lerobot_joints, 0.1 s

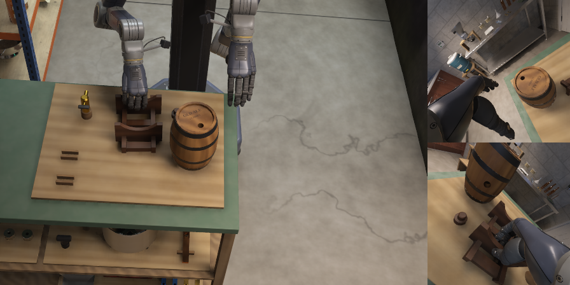R joints 84 17 -94 122 12 -81 10, 425 -179 60, 4 -1 -100, 99 15 4, 6, tips 15 34 125, 24 56 126, 4 55 126, -13 53 122, -27 52 109. L joints -28 59 13 96 -24 -115 0, 535 82 282, 0 0 -100, -100 0 0, 96, tips 15 12 123, 21 -106 124, 4 -106 125, -13 -107 122, -28 -104 102. Torso joints 566. Base. Camera 1653 -117 1543, -59 9 -80, 3 100 9
{"right_j1.pos": 83.6, "right_j2.pos": 17.1, "right_j3.pos": -93.5, "right_j4.pos": 121.9, "right_j5.pos": 11.7, "right_j6.pos": -80.8, "right_j7.pos": 9.8, "right_grip.pos": 7, "right_thumb_x.pos": 14.5, "right_thumb_y.pos": 34.4, "right_thumb_z.pos": 124.8, "right_index_x.pos": 23.6, "right_index_y.pos": 56.3, "right_index_z.pos": 125.8, "right_middle_x.pos": 3.7, "right_middle_y.pos": 55.0, "right_middle_z.pos": 125.8, "right_ring_x.pos": -13.3, "right_ring_y.pos": 53.3, "right_ring_z.pos": 122.1, "right_little_x.pos": -27.4, "right_little_y.pos": 51.9, "right_little_z.pos": 109.4, "left_j1.pos": -28.2, "left_j2.pos": 59.0, "left_j3.pos": 12.8, "left_j4.pos": 96.0, "left_j5.pos": -24.1, "left_j6.pos": -115.3, "left_j7.pos": -0.1, "left_grip.pos": 100, "left_thumb_x.pos": 15.0, "left_thumb_y.pos": 12.0, "left_thumb_z.pos": 123.1, "left_index_x.pos": 21.1, "left_index_y.pos": -105.7, "left_index_z.pos": 124.2, "left_middle_x.pos": 4.0, "left_middle_y.pos": -106.2, "left_middle_z.pos": 125.3, "left_ring_x.pos": -12.5, "left_ring_y.pos": -106.9, "left_ring_z.pos": 121.5, "left_little_x.pos": -28.1, "left_little_y.pos": -104.4, "left_little_z.pos": 102.2, "t1.pos": 566.4, "forward.pos": 0.0, "left.pos": 0.0, "turn_left.pos": 0.0}

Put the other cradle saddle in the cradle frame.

{"right_j1.pos": 83.7, "right_j2.pos": 17.1, "right_j3.pos": -93.6, "right_j4.pos": 121.8, "right_j5.pos": 11.5, "right_j6.pos": -80.6, "right_j7.pos": 9.9, "right_grip.pos": 0, "right_thumb_x.pos": 15.5, "right_thumb_y.pos": 42.4, "right_thumb_z.pos": 122.7, "right_index_x.pos": 22.6, "right_index_y.pos": 52.3, "right_index_z.pos": 124.8, "right_middle_x.pos": 3.7, "right_middle_y.pos": 53.0, "right_middle_z.pos": 124.8, "right_ring_x.pos": -13.3, "right_ring_y.pos": 52.3, "right_ring_z.pos": 121.1, "right_little_x.pos": -26.9, "right_little_y.pos": 50.6, "right_little_z.pos": 109.1, "left_j1.pos": -28.2, "left_j2.pos": 59.0, "left_j3.pos": 12.8, "left_j4.pos": 96.0, "left_j5.pos": -24.1, "left_j6.pos": -115.3, "left_j7.pos": 0.0, "left_grip.pos": 100, "left_thumb_x.pos": 15.0, "left_thumb_y.pos": 12.0, "left_thumb_z.pos": 123.1, "left_index_x.pos": 21.1, "left_index_y.pos": -105.7, "left_index_z.pos": 124.2, "left_middle_x.pos": 4.0, "left_middle_y.pos": -106.2, "left_middle_z.pos": 125.3, "left_ring_x.pos": -12.5, "left_ring_y.pos": -106.9, "left_ring_z.pos": 121.5, "left_little_x.pos": -28.1, "left_little_y.pos": -104.4, "left_little_z.pos": 102.2, "t1.pos": 566.4, "forward.pos": 0.0, "left.pos": 0.0, "turn_left.pos": 0.0}
